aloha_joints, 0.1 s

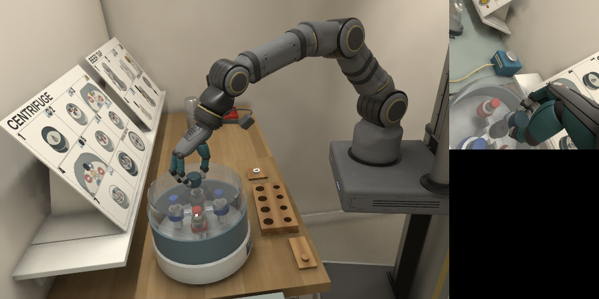R joints -29 32 12 69 -12 42 6, 518 364 202, 2 -2 -100, 79 61 0, 23, tips 12 20 104, 20 55 105, 4 57 105. Torso joints 529. Base. Camera 339 905 563, 17 -87 -47, -99 -15 -9
[-0.515, 0.561, 0.217, 1.206, -0.201, 0.739, 0.099, 0.29, 0.012, 0.020, 0.104, 0.020, 0.055, 0.105, 0.004, 0.057, 0.105, 0.529, 0.000, 0.000, 0.000]

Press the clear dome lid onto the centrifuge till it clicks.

[-0.514, 0.560, 0.216, 1.213, -0.202, 0.733, 0.098, 0.11, 0.015, 0.049, 0.094, 0.018, 0.041, 0.101, 0.004, 0.042, 0.099, 0.529, 0.000, 0.000, 0.000]
